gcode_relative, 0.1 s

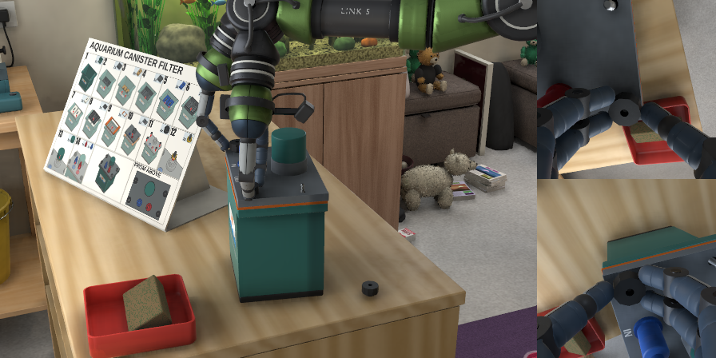R 729 -93 208, -11 7 -99, -99 4 11, 20, tips 0 -18 146, 12 18 147, -12 18 147. L 711 83 210, 3 -13 -99, 15 98 -12, 20, tips 0 20 146, 12 -18 147, -12 -18 147. Base. Camera 736 1124 672, -5 -91 -40, -100 6 -2

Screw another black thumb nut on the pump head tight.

T1 G91 G1 X-0.3 Y-0.3 Z0.1 A0.2 B0.3 C-9.0 S2.1
T1 M100 (thumb) 0.0 14.0 -7.3
T1 M100 (index) 0.0 -11.2 -4.9
T1 M100 (middle) 0.0 -10.8 -4.9
T2 G91 G1 X0.2 Y0.0 Z-0.8 A0.0 B0.1 C-9.0 S2.4
T2 M100 (thumb) 0.0 -12.4 -6.5
T2 M100 (index) 0.0 9.7 -4.0
T2 M100 (middle) 0.0 9.3 -3.9
